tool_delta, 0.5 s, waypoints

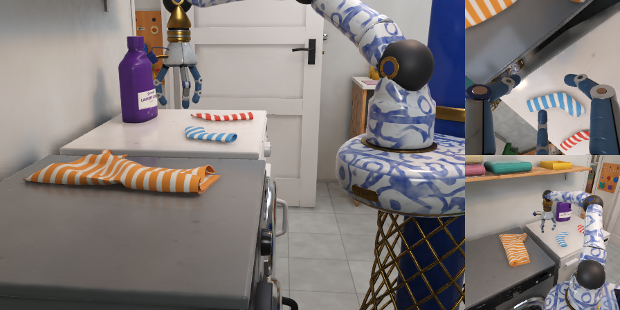R -135 196 1192, 0 100 -1, -31 1 95, 81, tips 0 -48 146, 42 24 147, -42 24 146. Camera 1181, 0 28 96, 100 1 0

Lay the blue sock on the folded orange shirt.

R444610567499500525501t500500500i500500500m500500500
